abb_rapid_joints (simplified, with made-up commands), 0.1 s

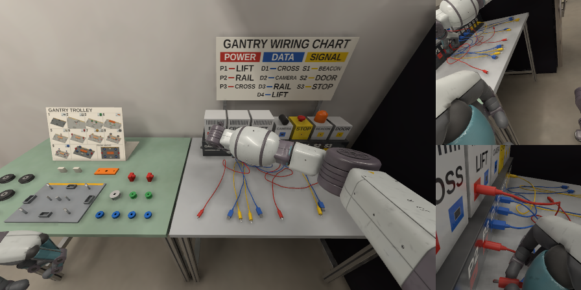R joints 95 22 -86 80 40 -112 161, 839 -129 41, 39 -7 -92, -16 -99 1, 0, tips 21 43 133, 27 69 136, 9 56 78. L joints 88 115 -86 134 127 -55 -55, 296 413 143, -22 -13 -97, -50 86 0, 11, tips 24 -36 133, 26 -81 135, 8 -54 93. Torso joints 479. Base. Head 0 37. Camera 203 0 605, 80 0 -60, 0 -100 0
T_ROB_R: MoveAbsJ [94.7,21.5,-86.3,80.2,39.6,-111.5,161.1], v10, fine, tool0;
T_ROB_R: g_MoveTo 0.0;
T_ROB_R: Set_thumb [21.0,42.5,132.9];
T_ROB_R: Set_index [27.4,69.3,135.8];
T_ROB_R: Set_middle [8.9,56.1,78.4];
T_ROB_L: MoveAbsJ [88.2,115.4,-85.7,134.0,126.6,-54.7,-55.4], v10, fine, tool0;
T_ROB_L: g_MoveTo 11.5;
T_ROB_L: Set_thumb [24.2,-35.7,133.3];
T_ROB_L: Set_index [26.1,-80.9,135.1];
T_ROB_L: Set_middle [8.5,-54.2,93.4];
Set_torso [478.8];
Set_base [0.0,0.0,0.0];
Set_head [0.0,37.1];

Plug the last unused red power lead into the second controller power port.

T_ROB_R: MoveAbsJ [94.3,21.0,-86.0,79.4,38.3,-111.5,163.6], v40, fine, tool0;
T_ROB_R: Set_thumb [23.3,50.3,130.3];
T_ROB_R: Set_index [29.3,59.9,129.8];
T_ROB_R: Set_middle [8.9,56.1,78.5];
T_ROB_L: g_MoveTo 11.4;
T_ROB_L: Set_thumb [24.1,-35.8,133.3];
T_ROB_L: Set_index [25.7,-80.4,135.3];
T_ROB_L: Set_middle [8.4,-54.3,93.8];
Set_head [-0.2,37.1];
